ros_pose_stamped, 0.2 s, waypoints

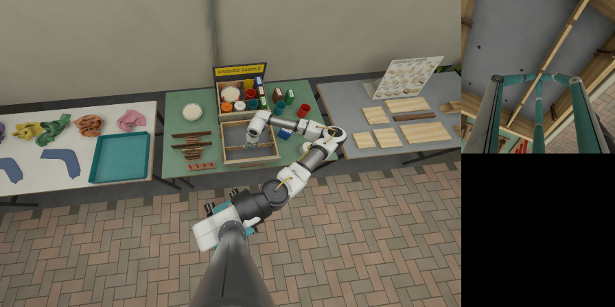R 390 -351 65, 6 -2 -100, -94 34 -6, 7, tips 0 -12 199, 7 7 198, -6 7 198. Base. Camera 43 -36 1084, 32 -15 -93, -44 -90 0
pose: {position: {x: 0.3898, y: -0.3515, z: 0.0645}, orientation: {x: -0.572, y: 0.819, z: -0.023, w: 0.018}}
gripper: {position: 0.0072}
thumb: {thumb_x: 0.0000, thumb_y: -0.0116, thumb_z: 0.1988}
index: {index_x: 0.0067, index_y: 0.0066, index_z: 0.1981}
middle: {middle_x: -0.0061, middle_y: 0.0067, middle_z: 0.1983}
base: {forward: 0.0000, left: 0.0000, turn_left: 0.000}

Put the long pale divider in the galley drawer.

pose: {position: {x: 0.3938, y: -0.3397, z: 0.0972}, orientation: {x: -0.572, y: 0.820, z: -0.023, w: 0.018}}
gripper: {position: 0.0146}
thumb: {thumb_x: 0.0000, thumb_y: -0.0157, thumb_z: 0.1988}
index: {index_x: 0.0107, index_y: 0.0086, index_z: 0.1981}
middle: {middle_x: -0.0111, middle_y: 0.0087, middle_z: 0.1983}
base: {forward: 0.0001, left: -0.0001, turn_left: 0.000}
